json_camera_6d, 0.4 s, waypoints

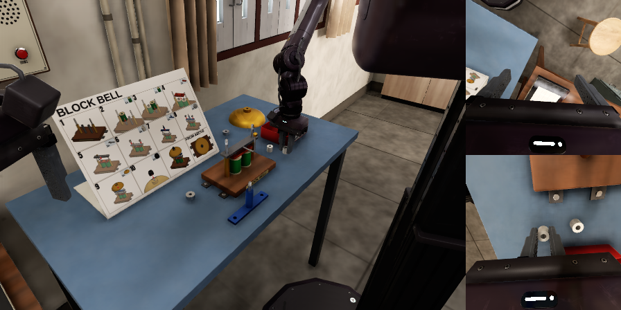R 174 -23 977, 0 83 56, -76 -36 54, 18. L -219 73 295, 0 83 56, -29 53 -79, 110. Base. Camera 1382, 0 -83 -56
{"right": {"position": [0.174, -0.023, 0.977], "rotation": [-0.648, 0.424, -0.632, -0.761, -0.363, 0.538], "gripper": 0.018}, "left": {"position": [-0.219, 0.073, 0.295], "rotation": [0.956, 0.160, -0.247, -0.294, 0.532, -0.794], "gripper": 0.110}, "base": [0.000, 0.000, 0.000]}

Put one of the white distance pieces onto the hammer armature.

{"right": {"position": [0.172, -0.039, 0.967], "rotation": [-0.649, 0.425, -0.632, -0.761, -0.362, 0.538], "gripper": 0.010}, "left": {"position": [-0.219, 0.073, 0.296], "rotation": [0.956, 0.160, -0.247, -0.294, 0.531, -0.794], "gripper": 0.110}, "base": [0.000, 0.000, 0.000]}
